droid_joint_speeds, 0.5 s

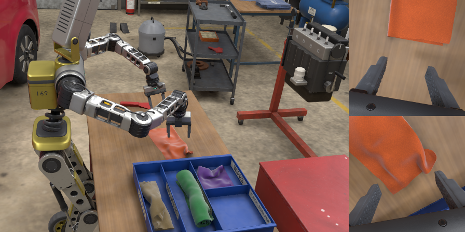R joints 74 30 -77 80 74 -85 -26, 535 -136 114, 10 7 -99, 96 -28 8, 84. L joints 89 45 -103 100 84 -61 -32, 492 154 115, 20 -21 -96, -98 -3 -20, 60. Torso joints 433. Base. Camera 67 -1705 1130, 24 84 -49, 97 -23 7

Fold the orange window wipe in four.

[0.05, -0.08, -0.09, -0.07, 0.07, -0.01, -0.65, 0.24, 0.00, 0.00, 0.00, 0.00, 0.00, 0.00, 0.00, 0.46, 0.001, 0.000, 0.000, 0.000]
